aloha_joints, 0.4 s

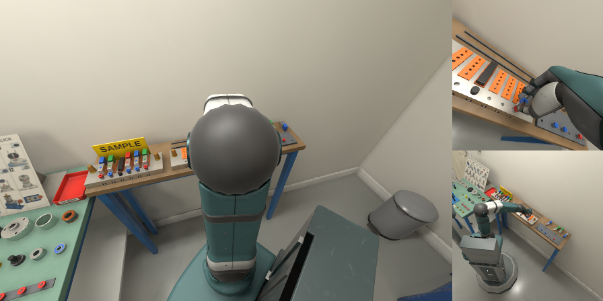R joints 50 -4 128 19 -1, 352 -327 92, -1 0 -100, 65 -76 0, 7, tips 15 34 124, 24 56 126, 6 57 125. Torso joints 544. Base. Head -53 44. Camera -11 108 600, 43 -57 -69, -80 -60 0
[0.875, -0.077, 2.242, 0.335, -0.015, 0.07, 0.015, 0.034, 0.124, 0.024, 0.056, 0.126, 0.006, 0.057, 0.125, 0.544, 0.000, 0.000, 0.000, -0.924, 0.768]

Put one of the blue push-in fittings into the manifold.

[0.827, -0.053, 2.292, 0.260, -0.001, 0.00, 0.016, 0.043, 0.122, 0.023, 0.051, 0.124, 0.006, 0.053, 0.123, 0.544, 0.000, 0.000, 0.000, -0.923, 0.767]
